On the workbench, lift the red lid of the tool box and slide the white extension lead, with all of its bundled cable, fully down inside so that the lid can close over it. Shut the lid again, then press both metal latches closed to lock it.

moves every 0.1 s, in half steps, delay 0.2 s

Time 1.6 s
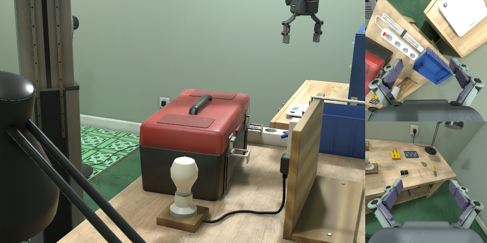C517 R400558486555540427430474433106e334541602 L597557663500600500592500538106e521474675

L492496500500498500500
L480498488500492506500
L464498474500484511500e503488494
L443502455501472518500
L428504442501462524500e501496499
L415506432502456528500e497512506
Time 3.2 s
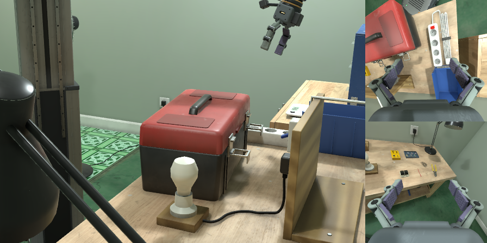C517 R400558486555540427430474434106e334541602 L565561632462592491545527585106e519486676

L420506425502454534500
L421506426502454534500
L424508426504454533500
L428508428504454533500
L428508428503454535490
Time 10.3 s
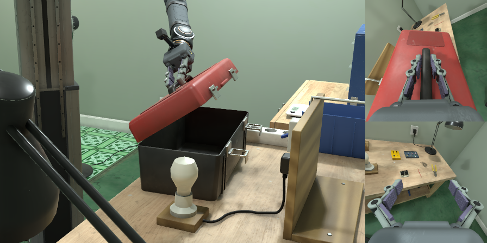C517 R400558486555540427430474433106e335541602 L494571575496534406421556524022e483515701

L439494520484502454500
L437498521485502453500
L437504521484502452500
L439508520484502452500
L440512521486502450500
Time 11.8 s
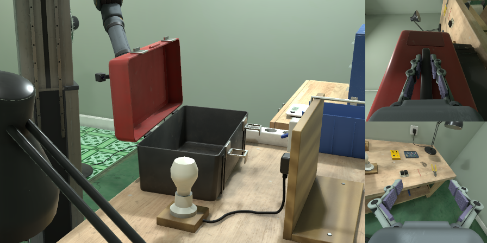C517 R399558486555540427430474433106e335541602 L463579584513497401505600498022e433527696

hold
L496506504
hold
hold
hold
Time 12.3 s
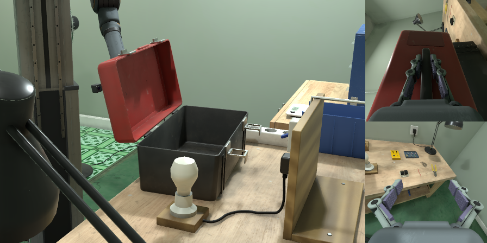C517 R400558486555540427430474433106e335541602 L461582585512493401515599495022e433528694

L500502503503500503522
hold
hold
hold
L500496500
hold
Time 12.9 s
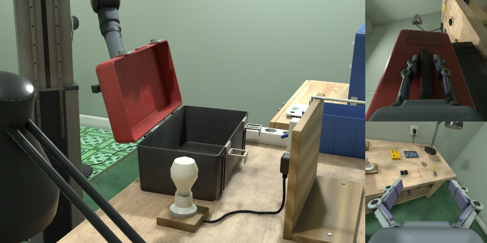C517 R399558486555540427430474433106e335541602 L461582585512494401514599496044e433528695

L499498501
L491500508508504500500
L484506518517510500500
L474514531530516499500
L469524540540520501500
L472534549547520500500
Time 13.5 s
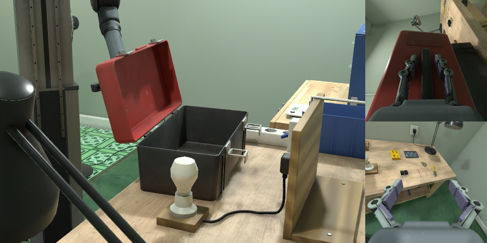C517 R400558486555540427430474433106e335541602 L460583586509499400514599500044e432526697

L479546553552520500500
L490558562554516498500
L500568569555512497500
L514578581554508496500
L525584590555506494500
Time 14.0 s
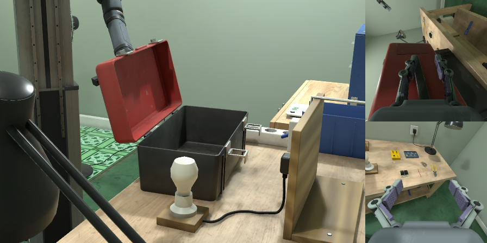C517 R399558486555540427430474433106e335541602 L455590595497530405515595529044e436518706

L536590601555506491500
L547596610555506488500
L558596616554506487500
L567594619551506487505
L575586619551508487500
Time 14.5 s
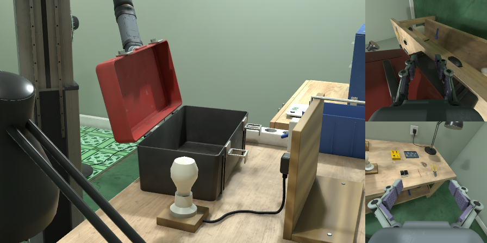C517 R399558486555540427430474433106e335541602 L460607612494561421522578559044e447514712

L581580619553510488515
L587570616553510488500
L592558611555508488509
L595544605555506486500
L598526597556504483511
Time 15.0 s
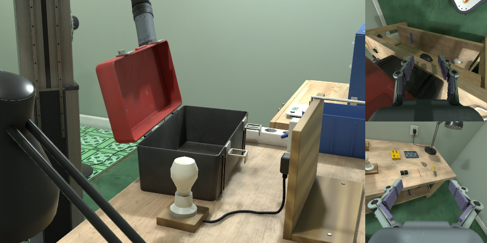C517 R400558486555540427430474433106e335541602 L474622634495584445531553579060e463511713

L601510586554500479500
L603492573552496473512
L608476558545492466500
L614464544538490458500
L623454524528490451500
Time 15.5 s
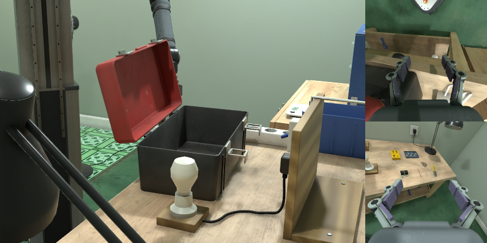C517 R400558486555540427430474433106e335541602 L492626650504597476537520591084e477506711

L631448504518490447500
L640448485507494444500
L646450468496496443500
L651454455487500446500
L652460448481502449500
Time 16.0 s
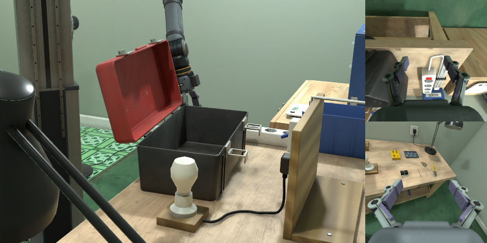C517 R400558486555540427430474434106e335541602 L516618653534594491534496594084e487502708

L654468444478506454500
L650476445477508458500
L635484451480510467500
L614490460482510473500
L576496475
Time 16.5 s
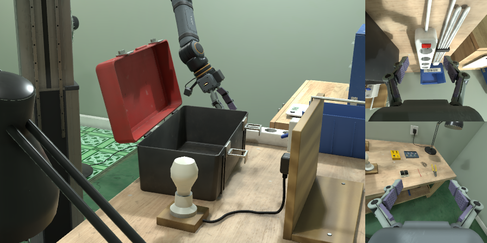C517 R400558486555540427430474433106e335541602 L545612643560578480535497594084e490507702

hold
hold
hold
hold
hold
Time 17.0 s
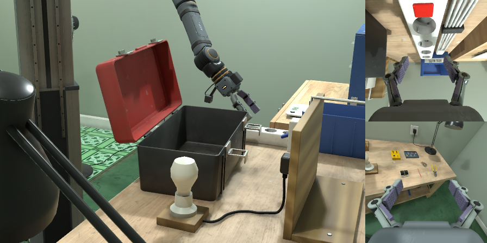C517 R400558486555540427430474433106e335541602 L557611638565570473539500592084e490511699

hold
hold
L500498500
hold
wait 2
L500516503
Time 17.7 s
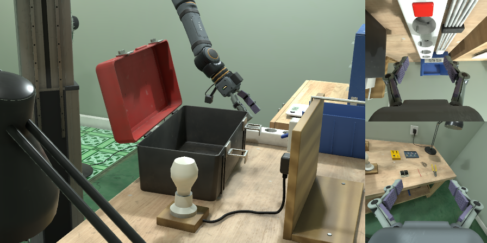C517 R400558486555540427430474434106e335541602 L557612638566570473538500592084e490511699

L500536503499500499500
L501560504
L500572503499502499500
L497562503
L496542501
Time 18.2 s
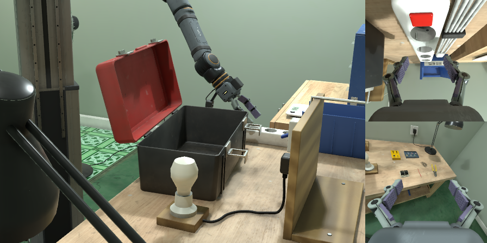C517 R400558486555540427430474433106e335541602 L558619639566570472539500592084e485518696

L494522500
L496508501
hold
L499498501500500500460
L499498501500500500460
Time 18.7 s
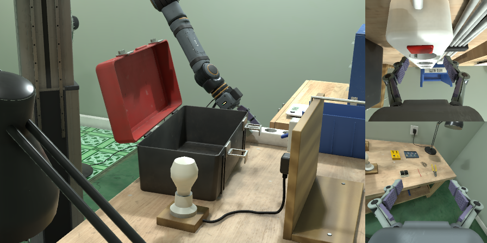C517 R400558486555540427430474434106e335541602 L558624639566570472539500592084e483523692

L499498501500500500460
L499498501499500499460
L499498501499500499460
L499498501500500500460
L499498501500500500490
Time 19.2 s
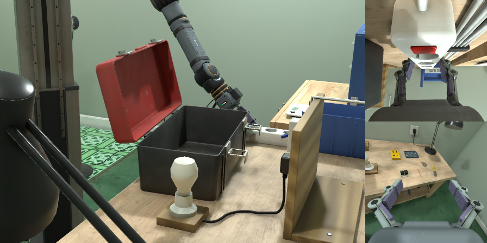C517 R400558486555540427430474434106e335541602 L558624638566569471540500592056e483523692

L499498501500500500490
L497496503500500500490
L493484504
L487468507501498499500
L480446508502498496500
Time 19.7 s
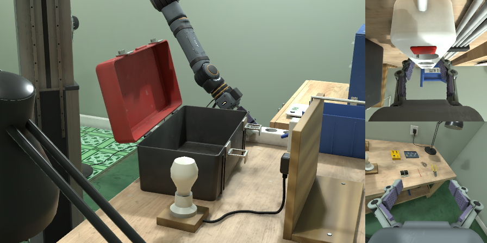C517 R400558486555540427430474433106e335541602 L558624639566570471539501592055e483523692

L472424508500498492500
L463396502500498489500
L456374492500498486500
L455362471500502483500
L459360448502510482500
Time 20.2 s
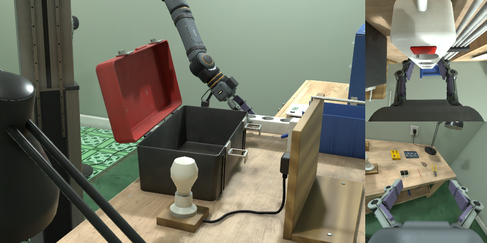C517 R400558486555540427430474434106e335541602 L553610640569567474537498593055e488511702

L466372421505520482500
L473386399509530486500
L471410383511538492500
L469430375514546497500
L462452379515548505500
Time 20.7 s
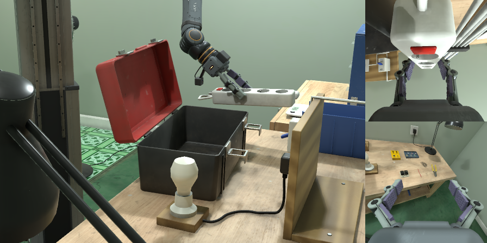C517 R400558486555540427430474434106e335541602 L548588626571562468548491588055e506490697

L456466387515550507500
L447478398514550512500
L440484408512550513500
L434490417510550513500
L430492423507550513500
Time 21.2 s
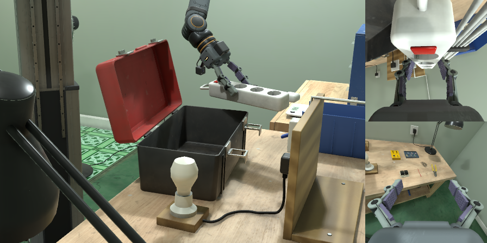C517 R400558486555540427430474434106e335541602 L540583605554570454573487567055e514484688

L425492428504552513500
L422492433501552513500
L425492439498552510500
L428492445498550507500
L435492452496548504500
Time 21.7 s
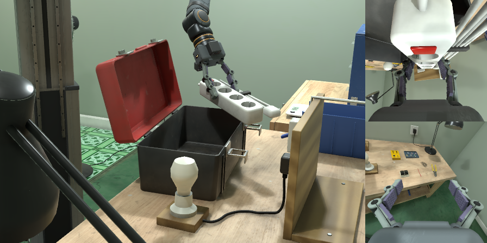C517 R400558486555540427430474434106e335541602 L527582592530577444592492539055e511491690

L440494458497546503500
L446496466496546501500
L451498472496544501500
L457500478496544501500
L461502482496542501500
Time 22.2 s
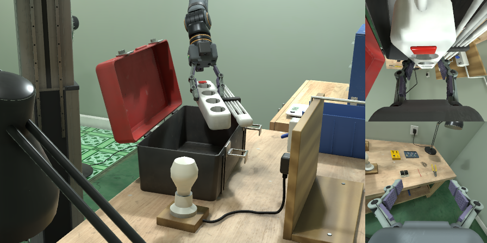C517 R400558486555540427430474434106e335541602 L516582584509577437600495508055e506499691

L465506487494544503500
L465506489493544504500
L469506494490544504500
L472506497489544505500
L475504499487540507500
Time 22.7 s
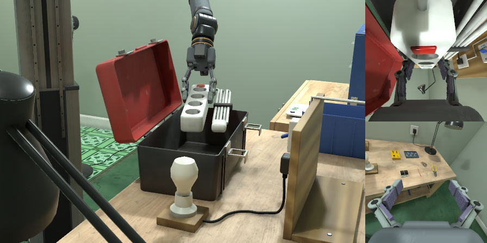C517 R400558486555540427430474434106e335541602 L510584581488575435598498480055e503506690

L479502501487534507500
L484498501489522505500
L490496501494512503500
hold
hold
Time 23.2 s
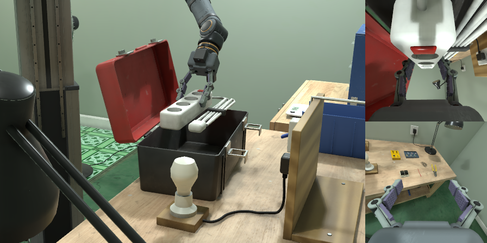C517 R400558486555540427430474433106e335541602 L507585580471570434592500460055e500511688

hold
L497494503497500500500
hold
hold
hold
L497518500
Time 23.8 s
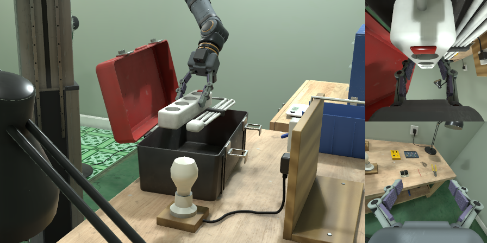C517 R400558486555540427430474433106e335541602 L506585581471570434592500460055e500511688

L496542496499498499500
L495572491499496499500
L495592489499494499500
L493608493499494499500
L493614496
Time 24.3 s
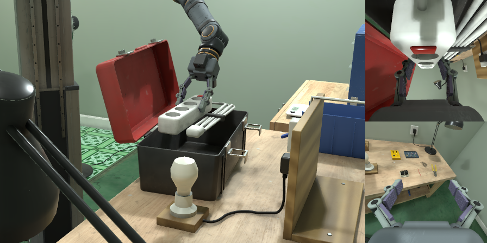C517 R400558486555540427430474434106e335541602 L506592580471569434592500460055e493521685

L494616500
L496614501
L496598501
L494576503
L494550503
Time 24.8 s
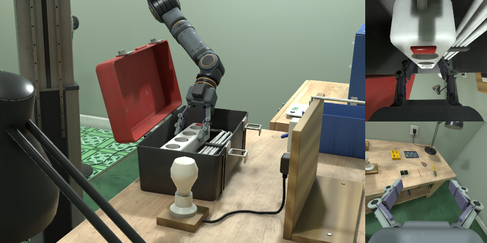C517 R400558486555540427430474434106e335541602 L506614579473569433592500462055e482533673

L496528504
L497512503
L499504501500500500515
L499502501500500500512
hold
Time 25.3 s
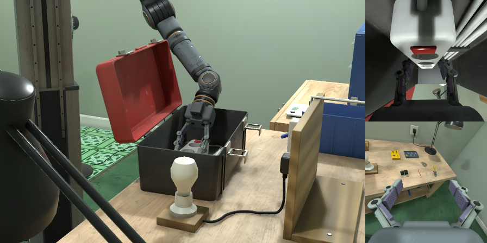C517 R400558486555540427430474434106e335541602 L506623579473569433593500462055e480536668

hold
L500494503
L500474500503508503500
L501446499506518506500
L501410499510530513500
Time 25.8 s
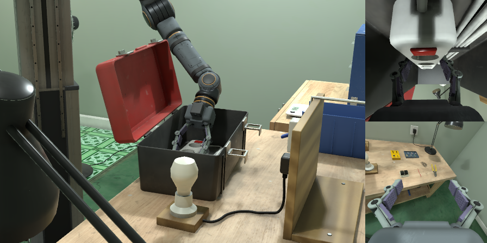C517 R400558486555540427430474433106e335541602 L506623578473569433593500462068e480536668

L504384504514536520500
L508374520519536529500
L515378539522532537500
L518392563520524544500
L524408585519518549500
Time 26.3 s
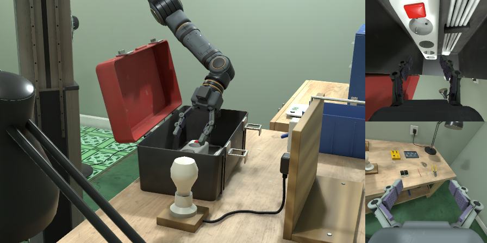C517 R400558486555540427430474433106e335541602 L507607579455570445584513447068e490529669

L526424608517508553500
L526438625514502555500
L522450639514494555500
L519458650512488555500
L512464657512482553500
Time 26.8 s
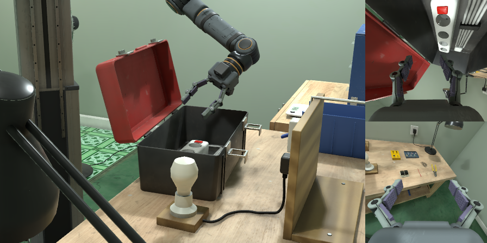C517 R400558486555540427430474433106e334541602 L511591596430558457570543444068e500521673

L504472660510478551500
L489480657513476548500
L473486651515472547494
L455494638516470546500
L437502622517468544489
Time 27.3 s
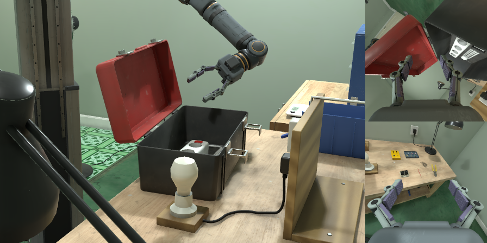C517 R400558486555540427430474433106e334541602 L513586625420537452558569456068e501514683

L419510600516468543500
L404516579516466543494
L391520554515464541500
L382522530512462541492
L375522503509462538500
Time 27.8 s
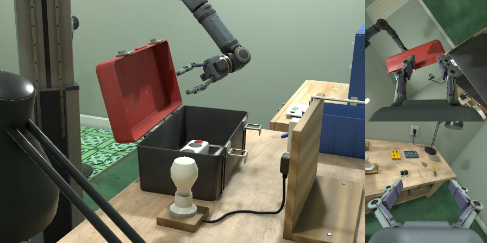C517 R400558486555540427430474433106e335541602 L500588645424520438543587475051e493513695

L372522479505460537500
L372516453502458534500
L376512434499454531500
L382504411498452527500
L391498394495450521500
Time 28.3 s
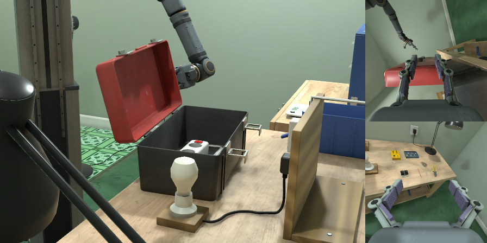C517 R400558486555540427430474434106e335541602 L477592643439506421525596488044e476517703

L404488376494448517500
L417482367493448513500
L432474360491446508500
L447468357491446505500
L464464358496444504500
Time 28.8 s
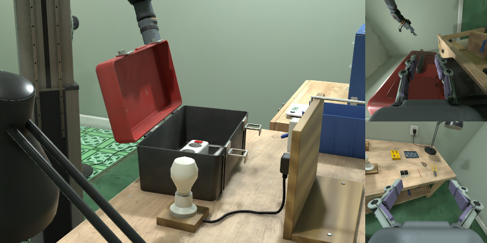C517 R400558486555540427430474434106e335541602 L458591622468496405515598491044e453521705

L478462364498446504500
L494464381501452504500
L502470404503460506500
L507480438503472503500
L506488466
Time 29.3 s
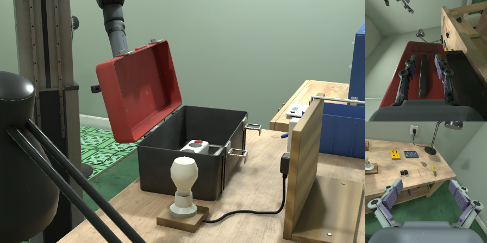C517 R399558486555540427430474434106e335541602 L452585597502493400514599493044e431524698

hold
hold
hold
hold
L511496492
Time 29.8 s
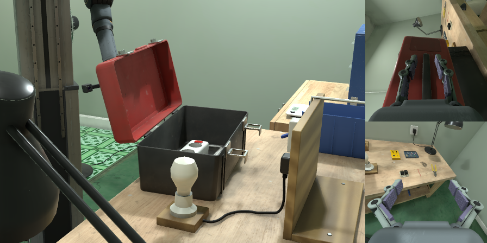C517 R399558486555540427430474434106e335541602 L453584591512494401514599496044e427525696

L526496484
L539492474
L543492470
L536494474501500501500
L524494482
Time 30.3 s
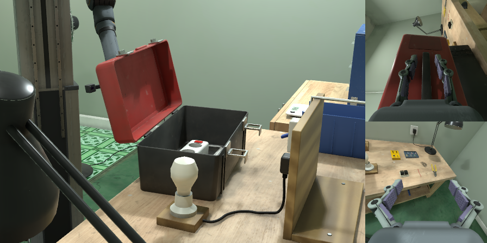C517 R399558486555540427430474433106e335541602 L457583587511494401514599496044e430527695

hold
L506496497
hold
L501498501500500500460
L501500501499500501460
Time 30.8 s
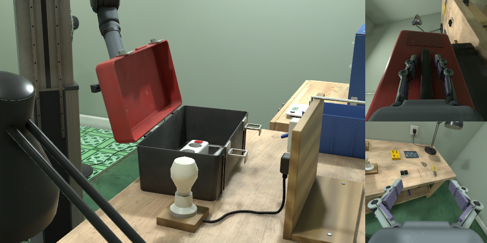C517 R399558486555540427430474433106e335541602 L460582585511495401513599496044e432528694

L500500503499500501460
L500500503500500500464
hold
hold
L500500503500500500500
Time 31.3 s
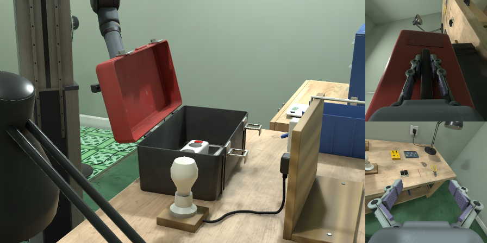C517 R399558486555540427430474433106e335541602 L460582585511494401513599496022e432528694

L504494502503500506500
L511486500505500514500
L523474495508500528500
L533466494513500540500
L540464490513500546500
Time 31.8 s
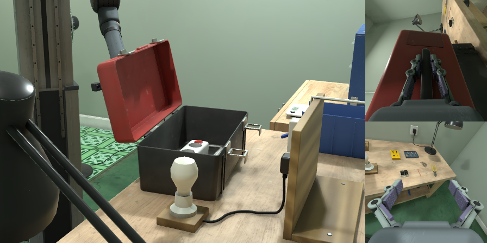C517 R399558486555540427430474433106e335541602 L462581584511497401507600497022e433527696

L544464488515500547500
L548466487515498547500
L551470487515498547500
L553474486515498547500
L554478484515498547500
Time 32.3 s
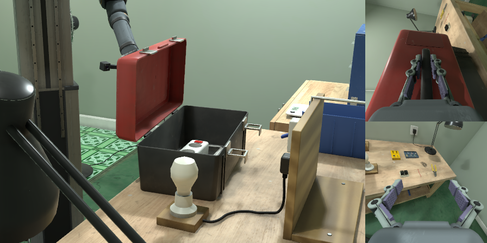C517 R399558486555540427430474434106e335541602 L469574582510510401476597508022e441524702

L555482486515498547500
L557486484515498547500
L557490484515498547500
L557494484515498547500
L557498484515498547500
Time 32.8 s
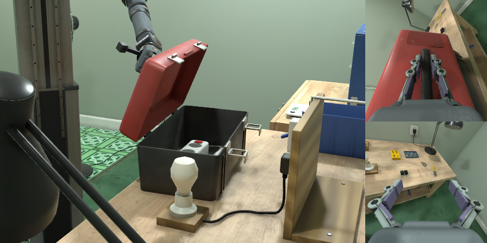C517 R399558486555540427430474433106e335541602 L479571579504523403447583517022e461521705

L557502484513500546500
L554506484515498544500
L553510486513498543500
L553512486516498543500
L551516487515498544500
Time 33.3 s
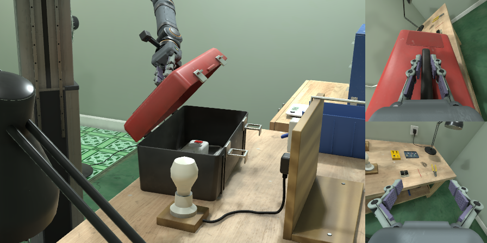C517 R400558486555540427430474433106e335541602 L490571576496532405424560524022e481516701

L550520486516500546500
L548524487516500546500
L548528487516500546500
L544530488516500546500
L543534490517500547500
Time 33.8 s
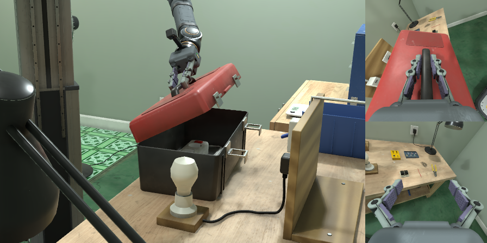C517 R400558486555540427430474434106e335541602 L500574573485538409410532528022e491515695

L540536490516500546500
L533534491515498541500
L527530494512498536500
L518522496509498527500
L511516497507498521500
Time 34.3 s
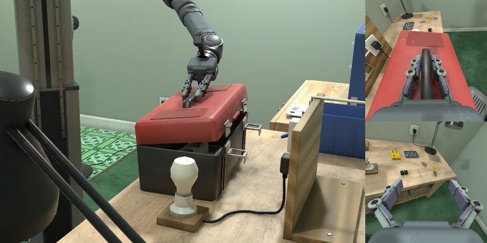C517 R400558486555540427430474434106e335541602 L508581570473540413405501530022e492521686

L507510499505498514500
L504508502504498510500
L501504501503498509500
L501504501
L501504501503498506500
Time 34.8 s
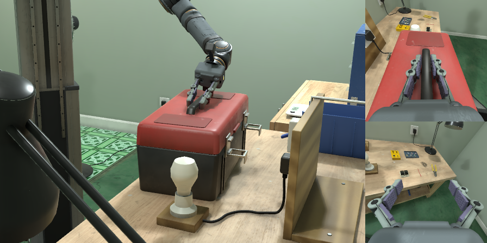C517 R400558486555540427430474433106e334541602 L510584569468540414405490530022e491524681

hold
hold
hold
hold
L500498500500500500500
hold
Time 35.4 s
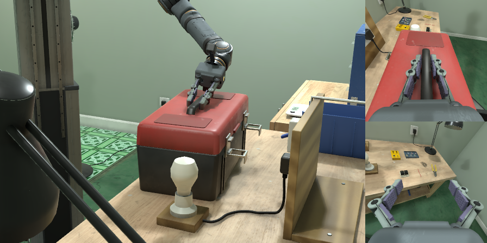C517 R400558486555540427430474434106e335541602 L510584569468540414405488530022e491524681

hold
hold
L499498501
hold
hold
hold
L499498501500500500523
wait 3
